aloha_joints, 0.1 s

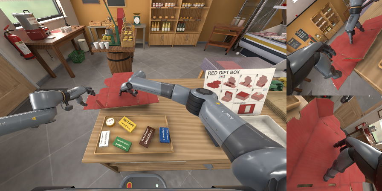R joints 73 18 -74 66 78 -43 -23, 659 123 844, 21 -5 -98, 20 98 -1, 71, tips 17 -13 122, 29 105 124, 6 44 75, -13 40 67. L joints -15 106 -15 122 22 -9 70, 534 342 929, 28 -7 -96, -90 32 -28, 60, tips 17 -9 124, 27 -85 125, 6 -85 125, -16 -85 121. Torso joints 620. Base. Head 0 46. Camera 131 0 1376, 70 0 -72, 0 -100 0
[-0.256, 1.842, -0.270, 2.132, 0.379, -0.149, 1.225, 0.62, 0.017, -0.009, 0.124, 0.027, -0.085, 0.125, 0.006, -0.085, 0.125, -0.016, -0.085, 0.121, 1.270, 0.322, -1.286, 1.144, 1.360, -0.758, -0.410, 0.74, 0.017, -0.013, 0.122, 0.029, 0.105, 0.124, 0.006, 0.044, 0.075, -0.013, 0.040, 0.067, 0.620, 0.000, 0.000, 0.000, -0.001, 0.801]

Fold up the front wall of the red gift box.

[-0.457, 1.733, -0.094, 2.162, 0.143, -0.272, 1.410, 0.63, 0.017, -0.008, 0.124, 0.027, -0.085, 0.125, 0.006, -0.086, 0.125, -0.016, -0.085, 0.121, 1.260, 0.322, -1.286, 1.139, 1.365, -0.738, -0.455, 0.74, 0.017, -0.012, 0.122, 0.030, 0.105, 0.124, 0.006, 0.044, 0.075, -0.013, 0.040, 0.067, 0.623, 0.000, 0.000, 0.000, 0.000, 0.801]
